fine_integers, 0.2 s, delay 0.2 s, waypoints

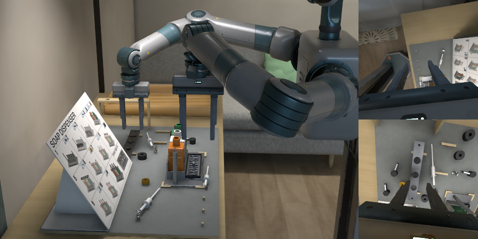R 701 -175 940, -1 0 -100, -100 1 1, 53. L 443 332 1126, 0 0 -100, 100 0 0, 63. Base. Camera 406 1586 1661, 6 -93 -37, -100 -7 -1
70099,-17540,93950,22085,-22271,-83,5282,44314,33218,112638,22227,22189,-65,6281,0,0,0

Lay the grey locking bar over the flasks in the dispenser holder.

71457,-19200,92169,22162,-22188,34,6282,44281,33190,112662,22153,22257,-102,6281,-1,-6,-3
